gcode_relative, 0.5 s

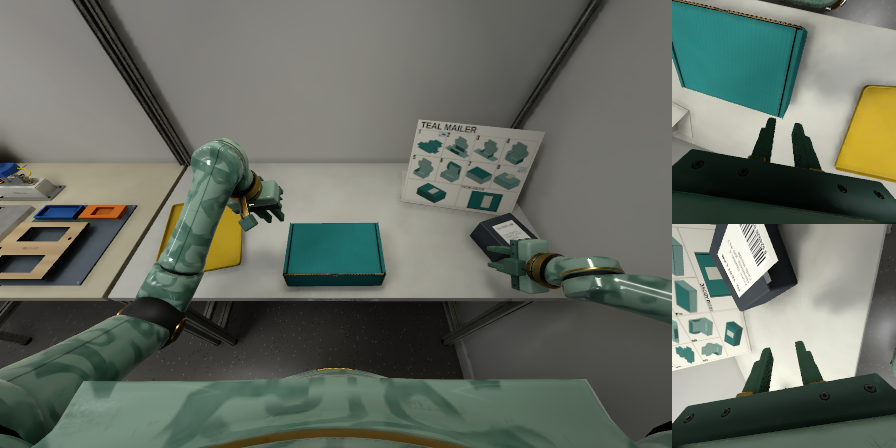R 401 -412 969, 64 10 -76, -76 -8 -65, 32. L 480 156 1039, 21 -21 -96, 3 98 -21, 24. Base. Head 0 52. Camera 105 -1 1493, 61 0 -79, 0 -100 0

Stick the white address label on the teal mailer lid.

T1 G91 G1 X-3.7 Y-49.2 Z-2.1 A0.5 B-8.3 C0.5 S32.1
T2 G91 G1 X0.2 Y-0.3 Z-0.4
